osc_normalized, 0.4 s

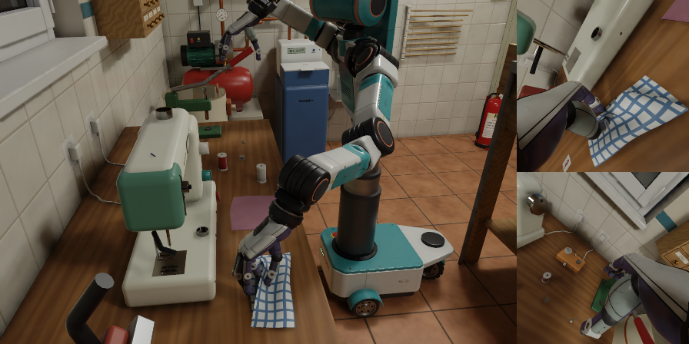R 471 90 322, 0 0 -100, 100 0 0, 93, tips 15 -10 122, 21 103 119, 4 105 123, -13 105 119, -28 101 98. L 467 769 28, -14 25 -96, -99 6 16, 9, tips 14 -45 121, 21 -58 122, 4 -80 123, -12 -81 120, -28 -82 106. Camera 518 1349 574, -7 -88 -46, -100 9 -3

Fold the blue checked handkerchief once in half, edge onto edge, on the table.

[0.000, 0.000, 0.000, 0.000, 0.000, 0.000, -1.00, 0.000, 0.000, 0.000, 0.000, 0.000, 0.000, 0.000, 0.000, 0.000, 0.000, 0.000, 0.000, 0.000, 0.000, 0.000, 0.000, 0.000, 0.000, 0.000, 0.000, 0.000, 0.57, 0.024, 0.137, 0.040, 0.003, -0.056, 0.013, 0.000, 0.000, 0.000, 0.000, 0.000, 0.000, 0.000, 0.000, 0.000]
